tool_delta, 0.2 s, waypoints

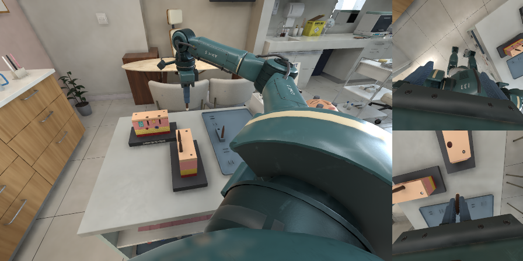R -38 305 564, 0 100 0, -19 0 98, 9. L -260 -6 -48, 0 100 0, 62 0 79, 110. Base. Head -52 40. Camera 1383, 0 64 77, 100 0 0

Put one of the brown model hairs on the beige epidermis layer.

R533501501500500500491 L500500501 B500500500
